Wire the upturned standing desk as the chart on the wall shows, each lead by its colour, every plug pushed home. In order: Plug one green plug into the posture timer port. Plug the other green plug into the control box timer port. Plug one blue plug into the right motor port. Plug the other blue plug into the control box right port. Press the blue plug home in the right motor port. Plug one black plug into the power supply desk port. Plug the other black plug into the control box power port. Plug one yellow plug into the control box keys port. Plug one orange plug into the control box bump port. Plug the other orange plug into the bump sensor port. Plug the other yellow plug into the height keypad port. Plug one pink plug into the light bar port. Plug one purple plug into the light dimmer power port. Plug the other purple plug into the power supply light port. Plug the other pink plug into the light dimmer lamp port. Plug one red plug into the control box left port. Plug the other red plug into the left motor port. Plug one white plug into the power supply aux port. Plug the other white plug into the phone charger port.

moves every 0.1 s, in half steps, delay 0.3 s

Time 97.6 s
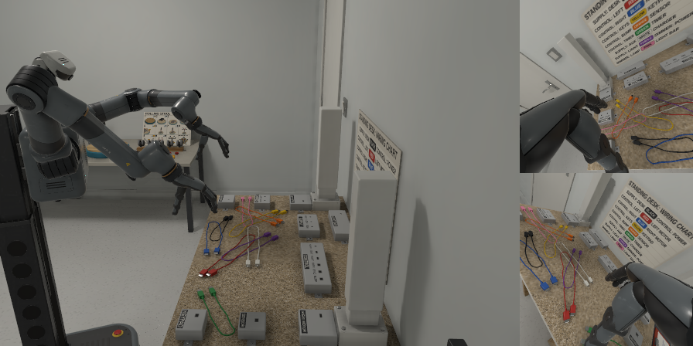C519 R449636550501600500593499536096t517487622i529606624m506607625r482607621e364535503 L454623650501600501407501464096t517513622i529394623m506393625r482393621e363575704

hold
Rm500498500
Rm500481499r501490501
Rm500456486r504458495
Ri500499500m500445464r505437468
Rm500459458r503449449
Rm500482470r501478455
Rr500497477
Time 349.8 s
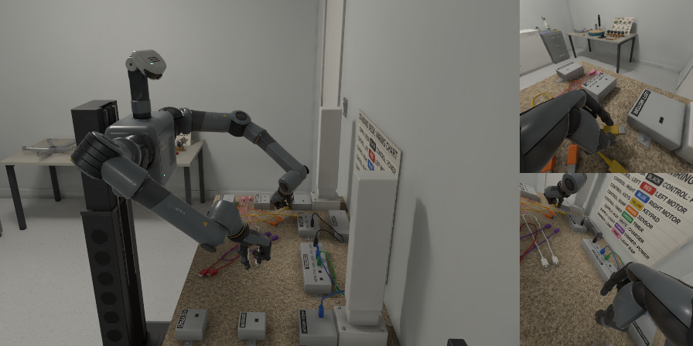C519 R497665517499600506586498552014t517525624i525568625m506543575r487540566e409570477 L532687673540585533581484444003t517468624i525441625m506456564r487459557e478597684

L502456478478494483500
L501458476478494483500
L501460474479494485500
L501458474477494485500t504490497r500499500
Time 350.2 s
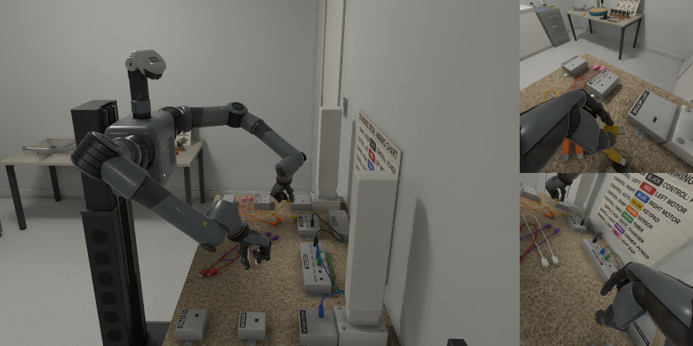C519 R497665517499600506586497552014t517525624i525568625m506543575r487540566e409570477 L533677669550584522580466450003t517468624i525441625m506455563r487458557e475589692

L501460474477494485500
L499460475477494485500
L500462472477494485500
L501460470477494485500
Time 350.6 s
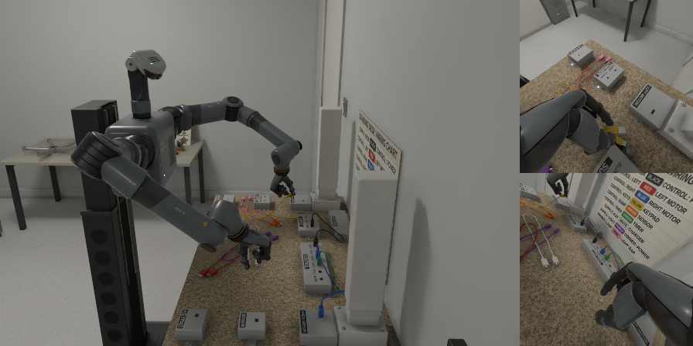C519 R497665517499600506586498552014t517525624i525568625m506543575r487540566e409570477 L533668663559580511577449461003t517468624i525441625m506455563r487458557e470584699

L501458470477494485500
L500456468477494485500
L500454466478494487500
L500454466478494487500
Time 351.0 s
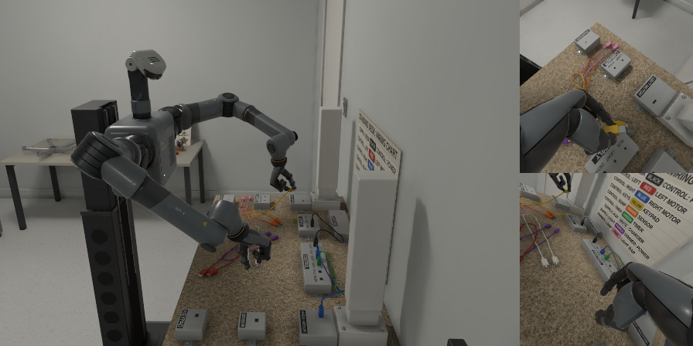C519 R497665517499600506586498552014t517525624i525568625m506543575r487540566e409570477 L533661658566575503573437473003t518468624i525441625m506455563r486457557e466581704

L500454466476496488500e482484514
L497454465477496490500
L497454465479496491500
L498452462480496493500
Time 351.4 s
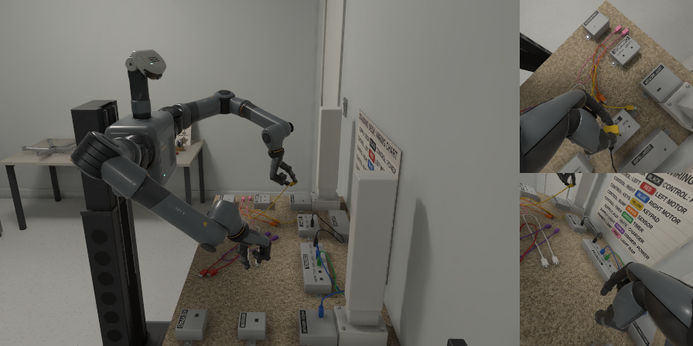C519 R497665517499600506586498552014t517525624i525568625m506543575r487540566e409570477 L533651650574567494566426487003t518468624i525441625m506455563r486457557e462578707

L499452464480496493500
L497452465483498494500
L496452463483500496500
L496450463483500496500
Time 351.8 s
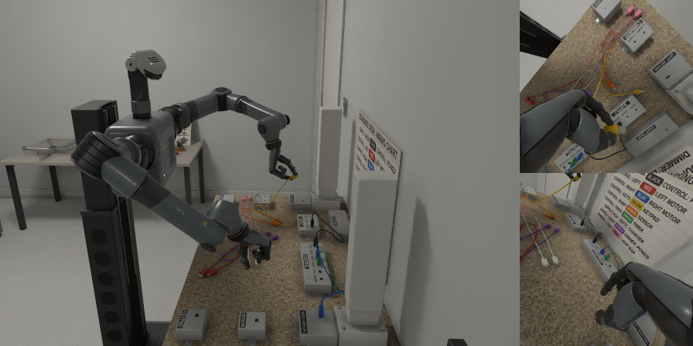C519 R497665517499600506586498552014t517525624i525568625m506543575r487540566e409569478 L533640641579559485560420504003t518468624i525441625m506455563r486457557e459576709

L495452465484500498500
L495458470487500499500
L495464476489500500500
L497472480492500501500
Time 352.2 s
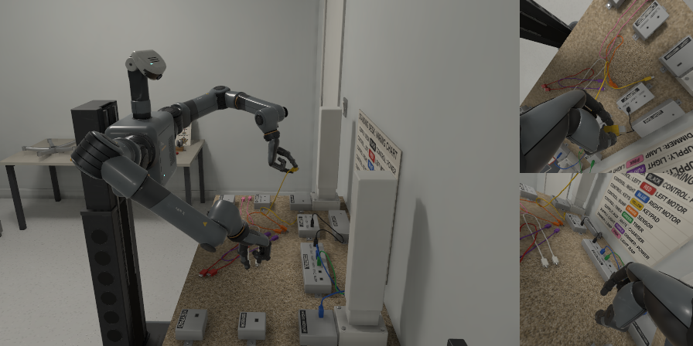C519 R497665517499600506586498552014t517525624i525568625m506543575r487540566e409569478 L532630633582554479557419515003t518468624i525441625m506455563r486457557e458574710

L498482488
L498492494
L499498498
Lt502491498i499511496
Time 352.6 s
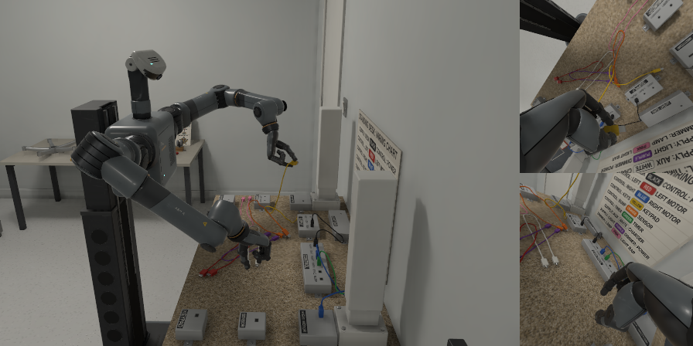C519 R497665517499600506586498552014t517525624i525568625m506543575r487540566e409569477 L531622627582552475557421522003t518468624i525441625m506455563r486457557e459573709

hold
hold
hold
hold
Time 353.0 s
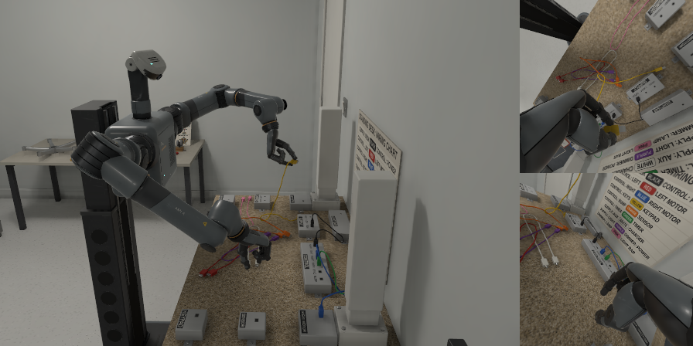C519 R497665517499600506586498552014t517525624i525568625m506543575r487540566e409569477 L531621627581552474557421522003t518468624i525441625m506455563r486457557e459573709

hold
hold
hold
hold
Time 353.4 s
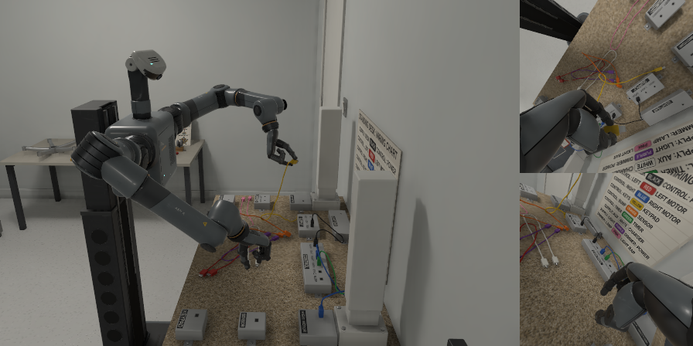C519 R497665517499600506586498552014t517525624i525568625m506543575r487540566e409569477 L531621627581552474557421522004t518468624i525441625m506455563r486457557e459573709

hold
hold
hold
hold
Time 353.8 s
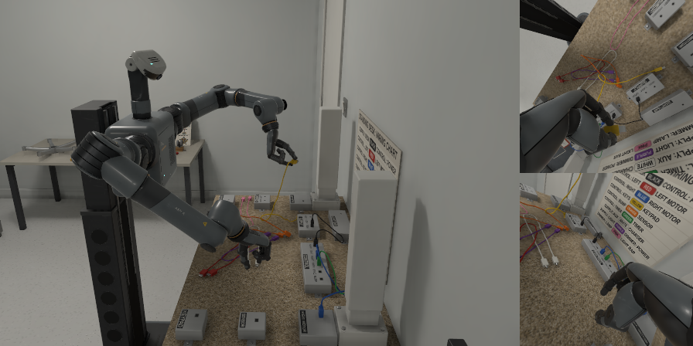C519 R497665517499600506586498552014t517525624i525568625m506543575r487540566e409569477 L531621627581552474557421522004t518468624i525441625m506455563r486457557e459573709

hold
hold
hold
hold
